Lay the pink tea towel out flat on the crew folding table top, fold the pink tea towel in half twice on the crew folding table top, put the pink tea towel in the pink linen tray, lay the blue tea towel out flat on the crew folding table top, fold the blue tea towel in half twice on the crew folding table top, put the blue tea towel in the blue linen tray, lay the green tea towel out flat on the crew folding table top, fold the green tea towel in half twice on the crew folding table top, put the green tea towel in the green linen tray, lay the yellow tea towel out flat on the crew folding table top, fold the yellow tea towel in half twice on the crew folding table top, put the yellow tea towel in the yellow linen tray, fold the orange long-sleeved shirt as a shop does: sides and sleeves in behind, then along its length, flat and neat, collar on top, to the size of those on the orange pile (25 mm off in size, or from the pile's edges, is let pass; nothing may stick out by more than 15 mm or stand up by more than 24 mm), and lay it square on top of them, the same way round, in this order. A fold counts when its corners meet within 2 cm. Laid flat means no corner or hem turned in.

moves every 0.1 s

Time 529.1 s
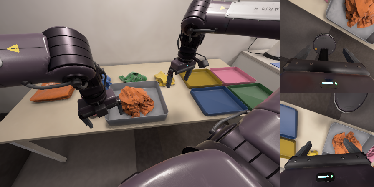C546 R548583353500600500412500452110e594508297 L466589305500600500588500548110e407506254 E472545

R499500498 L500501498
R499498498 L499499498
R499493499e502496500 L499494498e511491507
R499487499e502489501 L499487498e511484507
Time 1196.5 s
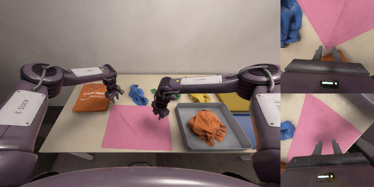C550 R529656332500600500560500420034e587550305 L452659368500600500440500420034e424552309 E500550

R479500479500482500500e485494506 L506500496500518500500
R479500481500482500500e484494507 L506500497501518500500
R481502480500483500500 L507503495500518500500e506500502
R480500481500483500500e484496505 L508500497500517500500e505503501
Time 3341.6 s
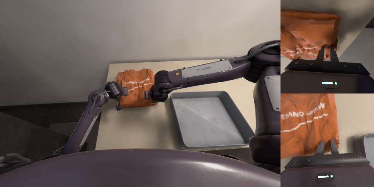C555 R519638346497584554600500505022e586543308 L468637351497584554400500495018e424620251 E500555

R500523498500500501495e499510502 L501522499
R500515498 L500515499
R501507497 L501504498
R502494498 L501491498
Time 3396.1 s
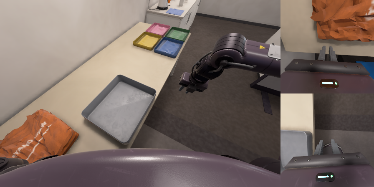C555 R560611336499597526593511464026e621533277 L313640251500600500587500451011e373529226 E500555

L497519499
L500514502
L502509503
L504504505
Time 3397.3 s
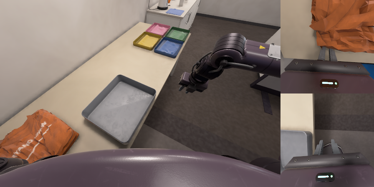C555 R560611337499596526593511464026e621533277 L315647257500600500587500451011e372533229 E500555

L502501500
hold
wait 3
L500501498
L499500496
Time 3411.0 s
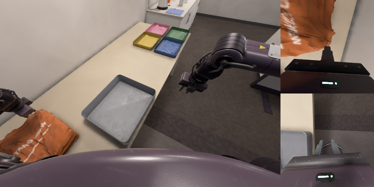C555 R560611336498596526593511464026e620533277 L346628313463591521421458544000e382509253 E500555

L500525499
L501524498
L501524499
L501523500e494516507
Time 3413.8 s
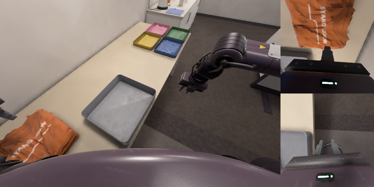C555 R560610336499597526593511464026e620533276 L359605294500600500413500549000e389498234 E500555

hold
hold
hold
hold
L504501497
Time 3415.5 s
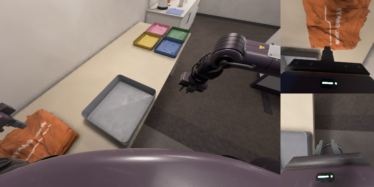C555 R560611336499597526593511464026e620533277 L376606285501600500413500549000e388503218 E500555

L508502500499494500514
L514503501499490499508
L519505503499486499510
L522507503499484499500
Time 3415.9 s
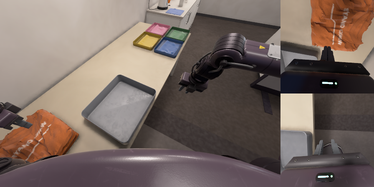C555 R560611336499597526593511464026e620533277 L382607286502600499406502535007e386505219 E500555

L523507503499483499508
L524507503499482499500
L524506504498482499513
L523506504498482499500
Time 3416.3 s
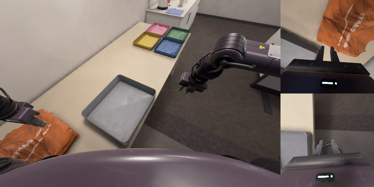C555 R560611336499596526593511464026e620533277 L392610288504600497400504509020e383509223 E500555

L523507504498482499504
L523507504499482499500
L524507504499482499505
L525508503499482498500
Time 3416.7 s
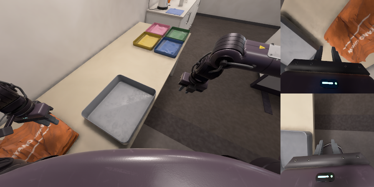C555 R560611336499597526593511464026e620533276 L400612290505600496401505485029e378515227 E500555

L526509503498482498503
L527511502498482499500
L529514502498482499503e490520522
L530515501497482499500e494514526
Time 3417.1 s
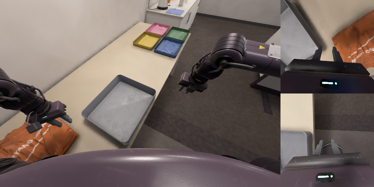C555 R560611336499596526593511464026e620533277 L414617292509599495411506455035e374523235 E500555

L531516500497483499503e497509528
L530516500497484499500e499508528
L528514501498484500500e500508527
L528514500498484500500e504501529
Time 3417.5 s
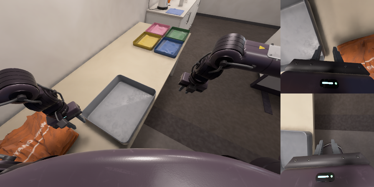C555 R560611336499597526593511464026e620533276 L426623293511599493425504434038e373527247 E500555

L530514500497483499505
L530515501497483499500
L529516501497484499500
L523513501498487499500
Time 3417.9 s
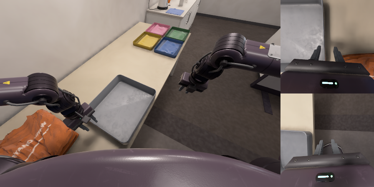C555 R560611336499596526593511464026e620533276 L438629293513599492442501419043e378523263 E500555

L515508500499491499500
L507504499500495499500
hold
hold
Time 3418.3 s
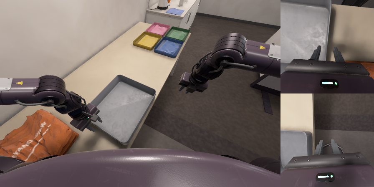C555 R560611336499596526593511464026e620533276 L443632294515598492452501412043e380523267 E500555

hold
hold
hold
hold
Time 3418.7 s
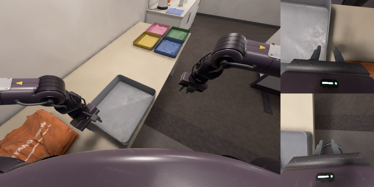C555 R560611336499597526593511464026e620533276 L443632294516598492452501413043e380523267 E500555

L499501499
hold
hold
L500502499
L500504499
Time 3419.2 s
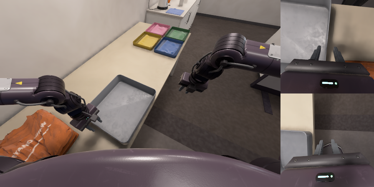C555 R560611336499597526593511464026e620533276 L443632294516598492452501413043e380523267 E500555

L500506499
L501511499
L501516499500500500503
L500518500
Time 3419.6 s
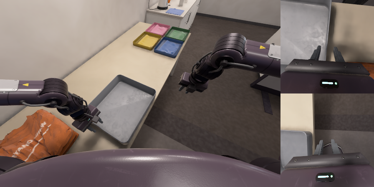C555 R560611336499596526593511464026e620533276 L443636294515599492451501413043e381524270 E500555

L500519499
L500519498
L500519498500500500497
L500518499
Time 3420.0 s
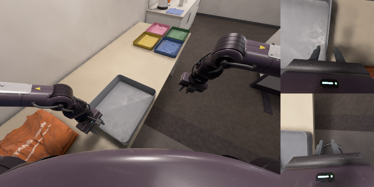C555 R560611336499597526593511464026e620533276 L443644293515598492451500413046e382527275 E500555

L500516500
L500512499
L500508499500500500504
hold
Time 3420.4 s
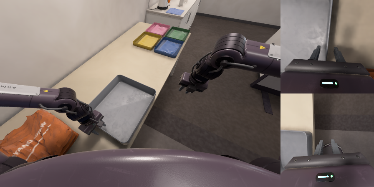C555 R560611336499597526593511464026e620533276 L443650293515598492451500413046e384529278 E500555

hold
hold
hold
hold
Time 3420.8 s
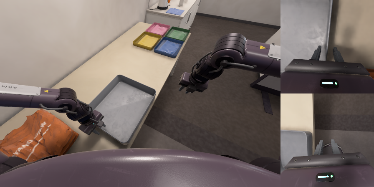C555 R560611336499596526593511464026e620533276 L443650293515598492451500413040e384529279 E500555

hold
L500501499500500500492
hold
hold
hold
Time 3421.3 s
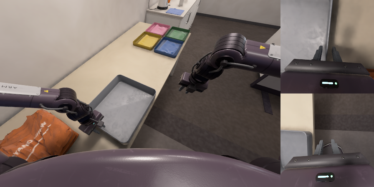C555 R560611336499597526593511464026e620533276 L443650293515598492451500413032e384529279 E500555

L500501499500500500492
hold
hold
hold
L500501500501500500492
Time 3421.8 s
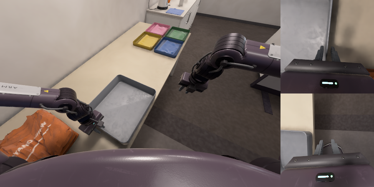C555 R560611336499597526593511464026e620533276 L443650293515598492451500413017e384529279 E500555

hold
hold
hold
L500501499500500500493
hold
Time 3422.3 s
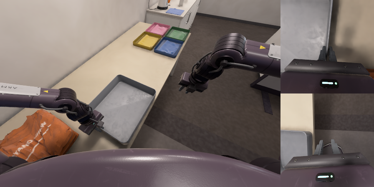C555 R560611336499597526593511464026e620533276 L443650294515599492451501413009e384529278 E500555

hold
hold
L500501499500500500492
hold
hold
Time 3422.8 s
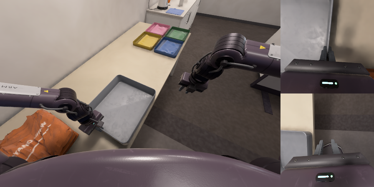C555 R560611336499597526593511464026e620533276 L443650294515599492451500413004e384529279 E500555

hold
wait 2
B502499500
B508496500
B516491500
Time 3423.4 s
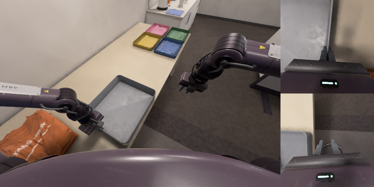C555 R560610337499596527593511464026e620533277 L443650294515599492451500413004e384529279 E500555

B525486500
B533483500
B539479501
B543476501
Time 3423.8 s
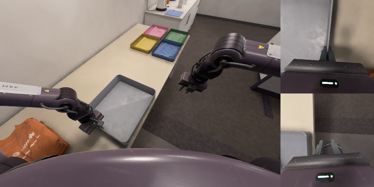C555 R560611337499597526593511464026e620533277 L443650294515599492451500413004e384529280 E500555

B547475501
B549474500
B549473501
B548474501
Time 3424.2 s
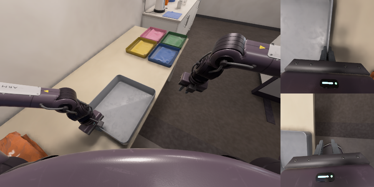C555 R560611336499597526593511464026e620533276 L443650294515599492451500413004e384529279 E500555

B546476501
B542478500
B536480500
B529484501
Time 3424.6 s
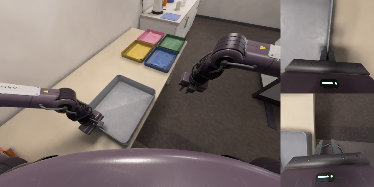C555 R560611336498597526593511464026e619533274 L443650293515599492451500413004e383529276 E500555

B522488501
B514493500
B506497500
hold
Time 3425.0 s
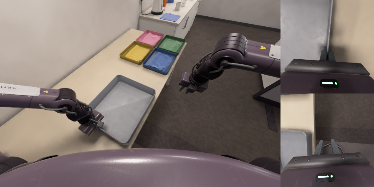C555 R560611336498597526593511464026e620533275 L443650293515599492451500413004e383529278 E500555

hold
hold
hold
hold
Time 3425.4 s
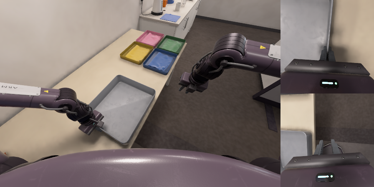C555 R560611336499596526593511464026e620533276 L443650293515598492451500413004e384529279 E500555

hold
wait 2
L500501499500500500515
hold
hold
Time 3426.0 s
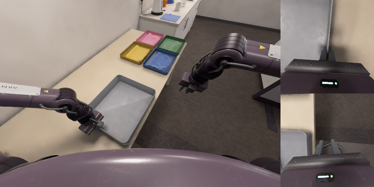C555 R560611336499597526593511464026e620533276 L443650294515598492451500413012e384529279 E500555

hold
hold
hold
L500501499500500500519
hold
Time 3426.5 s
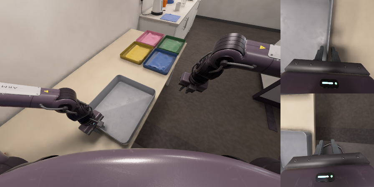C555 R560611336499597526593511464026e620533276 L443650293515598492451500413033e384529279 E500555

hold
hold
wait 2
L500498499
L500494499
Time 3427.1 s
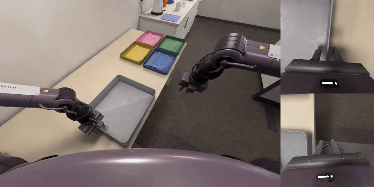C555 R560611336499597526593511464026e620533276 L443649294515598492451500413038e384529278 E500555

L499487499
L499482499
L499479500
R500501499500500500505 L499478500500500500505
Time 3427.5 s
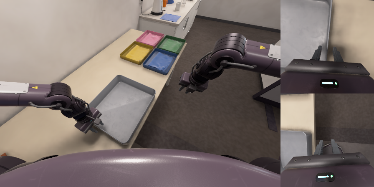C555 R560611336499597526593511464026e620533276 L442640294515598492451500413038e382526273 E500555

L499477502
R500501499500500500521 L499476505500500500518
L498474512
R500500499500500500527 L496472518500500500518
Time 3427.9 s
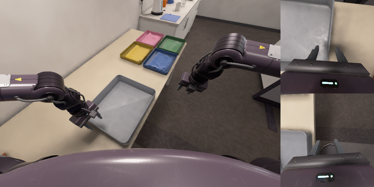C555 R560611336499597526593511464054e620533276 L442629298516598492452501413062e380521267 E500555

L494471522
R500501499500500500525 L493472524500500500517
R500501499 L493473523
R500501499500500500509 L494475521500500500505
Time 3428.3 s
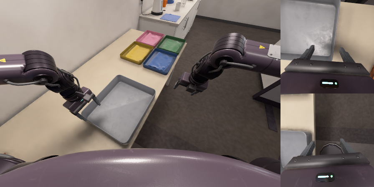C555 R560611336499597526593511464090e620533276 L439616308516598492452501413090e382516264 E500555

L496482515
L497489508
L498495503
hold
